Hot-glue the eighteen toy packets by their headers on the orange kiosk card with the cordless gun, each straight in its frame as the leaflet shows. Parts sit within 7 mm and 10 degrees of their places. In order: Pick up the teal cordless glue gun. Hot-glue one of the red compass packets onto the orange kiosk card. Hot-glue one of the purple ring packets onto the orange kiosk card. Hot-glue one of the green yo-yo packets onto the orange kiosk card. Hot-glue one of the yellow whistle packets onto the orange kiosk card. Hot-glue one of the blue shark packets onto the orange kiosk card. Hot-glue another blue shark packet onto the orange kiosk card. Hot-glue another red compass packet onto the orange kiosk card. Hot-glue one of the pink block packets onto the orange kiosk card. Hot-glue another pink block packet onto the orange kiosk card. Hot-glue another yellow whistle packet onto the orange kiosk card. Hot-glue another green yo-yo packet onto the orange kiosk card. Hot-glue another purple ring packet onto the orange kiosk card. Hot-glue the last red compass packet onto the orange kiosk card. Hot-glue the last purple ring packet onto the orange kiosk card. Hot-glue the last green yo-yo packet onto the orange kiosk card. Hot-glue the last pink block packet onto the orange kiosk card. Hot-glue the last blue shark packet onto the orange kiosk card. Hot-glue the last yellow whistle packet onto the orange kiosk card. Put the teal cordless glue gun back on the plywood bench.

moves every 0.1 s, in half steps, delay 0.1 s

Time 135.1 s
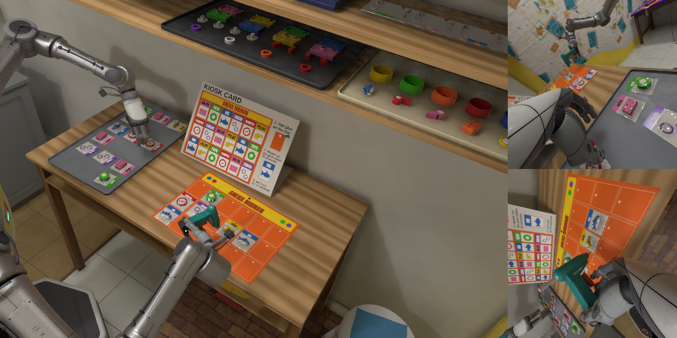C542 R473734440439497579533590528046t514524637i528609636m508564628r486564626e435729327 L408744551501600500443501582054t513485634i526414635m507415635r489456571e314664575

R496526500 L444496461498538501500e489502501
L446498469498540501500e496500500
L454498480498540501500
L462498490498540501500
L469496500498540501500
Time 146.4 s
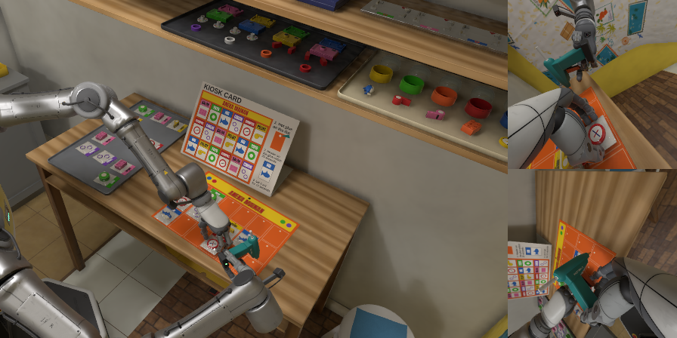C542 R505733413439497579533590528046t514523637i528608636m508563628r486563626e443720333 L491757443501600499419502559047t513483634i526420636m507420635r489455567e400662488

Lt499497500
Lt499497500
Lt499496500
Lt499496500
L496496500t499496500
R496496502 L494496501t499496499
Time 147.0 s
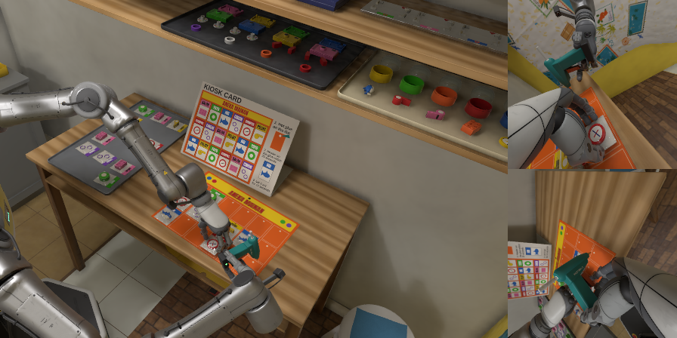C542 R505733413439497579533590528046t514523637i528608636m508563628r486563626e443720333 L491758442502600498419502559047t513483634i526420636m507420635r489455567e400661488

Lt499496499
Lt499496499
Lt499497500
Lt499497500
L496500500t499496500
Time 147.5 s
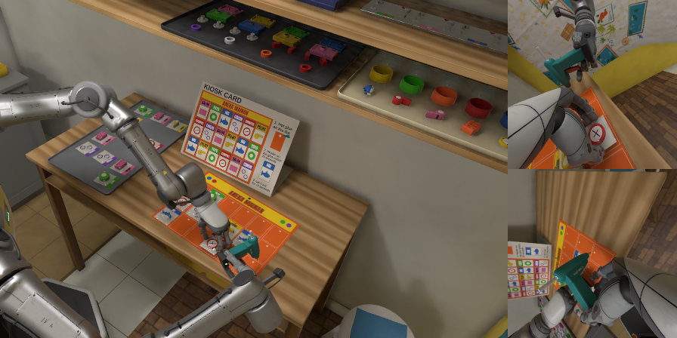C542 R505733413439497579533590528046t514523637i528608636m508563628r486563626e443720333 L491757443502600499419502559047t513483634i526420636m507420635r489455567e400661488

L494504501t499496500
L494506501t499496500
L496508500t499496499
L496508497t499496499
L496506497t499496499
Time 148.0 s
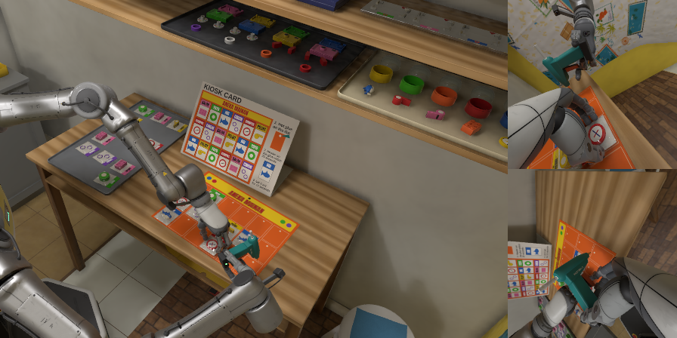C542 R505733413439497579533590528046t514523637i528608636m508563628r486563626e443720333 L490759443502600499419502559047t513483634i526420636m507420635r489455567e400662488

L497502499t499497500
L496500500t499497500
L496498500t499496500
Lt499496500
Lt499496500
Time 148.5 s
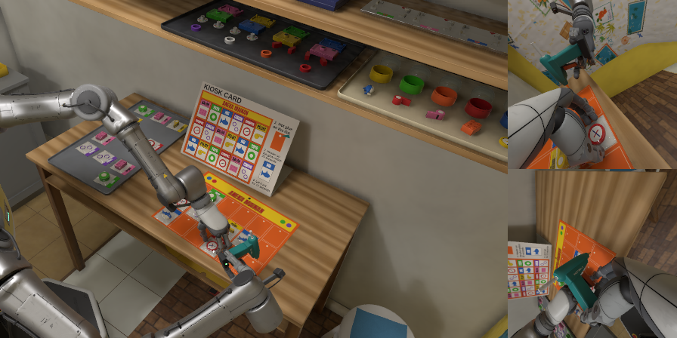C542 R505733413439497579533590528046t514523637i528608636m508563628r486563626e443720333 L490760442502600499419502559047t513483634i526420636m507420635r489455567e401663487

Lt499496500
Lt499496499e503520519
Lt499496499e503532537
R496496502 Lt499496499e503544550
Lt499497500m500501500e501558560
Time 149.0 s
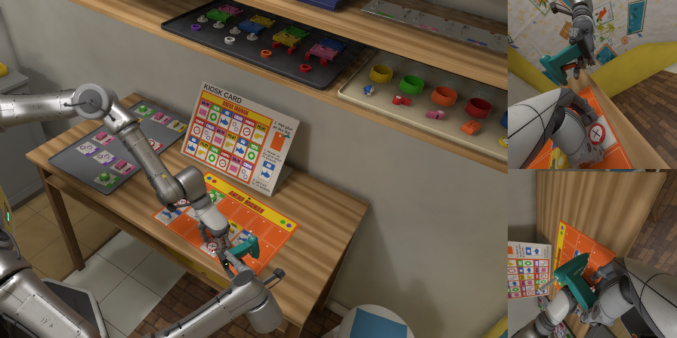C542 R505733413439497579533590528046t514523637i528608636m508563628r486563626e443720333 L490760442501600499419502559046t513482634i526420636m507420635r489455567e401664490

Lt499497500e498570564
L496500500t499497500e494580559
Lt499497500e494592550
Re504500507 Lt499497500e493598539
Lt499497500e492602524
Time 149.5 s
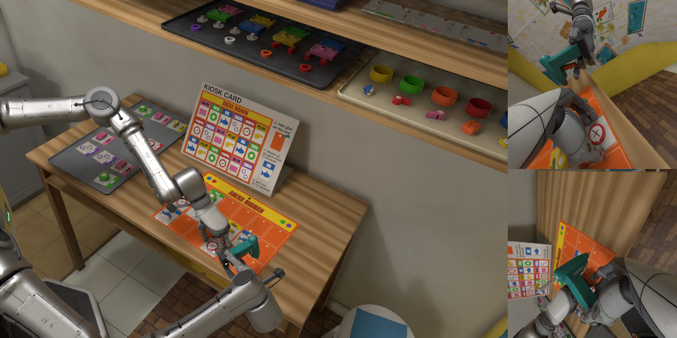C542 R505733413439497579533590528046t514523637i528608636m508563628r486563626e443720333 L490760442501600499419502558046t513483634i526420636m507420635r489455567e400680505

L496498500t499497499e488604513
Lt499497499e487604500
Lt499497499e487604484
Lt499497500e486598471
Lt499497500e486590460
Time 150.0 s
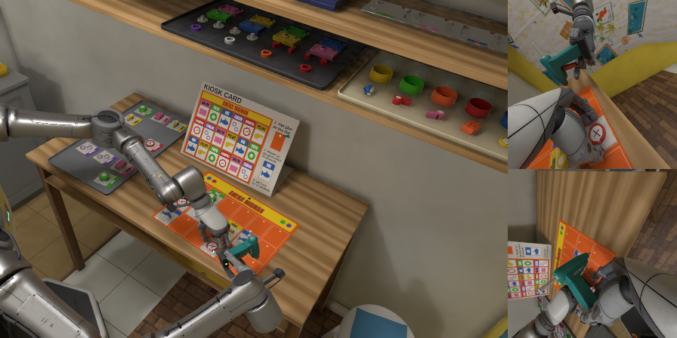C542 R505733413439497579533590528046t514523637i528608636m508563628r486563626e443720333 L491760442502600498419502558046t513482634i526420636m507420635r489455567e397705509

L496500500502500499500t500499500i500501500m500501500
Lt500501500i500499500m500499500
hold
L496498500t500501500i500499500
L494496501t500501500i500498500m500498500
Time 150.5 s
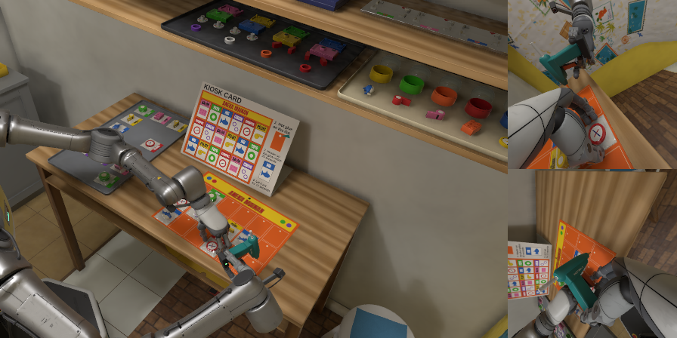C542 R505733413439497579533590528046t514523637i528608636m508563628r486563626e443720333 L490760443502600499419502558048t513483634i526419636m507419635r489455567e395717505

L494494501t500503500i500497500m500497500
L494480501
L496462502t500501500i500496500m500497500r500500501
L491440509t500499500i500498500r500501503
R496496502 L480424519
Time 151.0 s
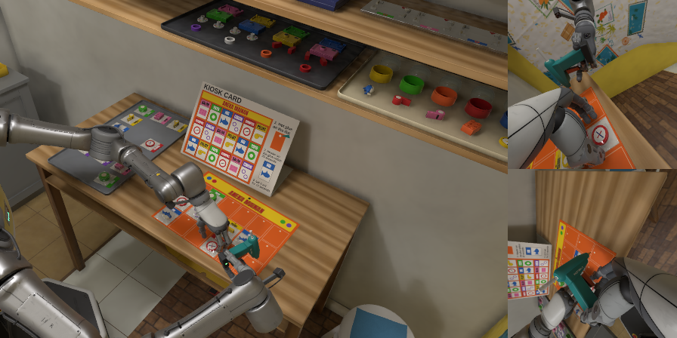C542 R505733413439497579533590528046t514523637i528608636m508563628r486563626e443720333 L490755443502600499419502558054t513486634i526415636m507415636r489455568e395715506

R485496519 L456432542r500501503
R472494543 L432454566498498501500t500499500
R460496567 L414480583
R454496582 L412492587499498503500e441534588
R448500587 L413498584502498504500
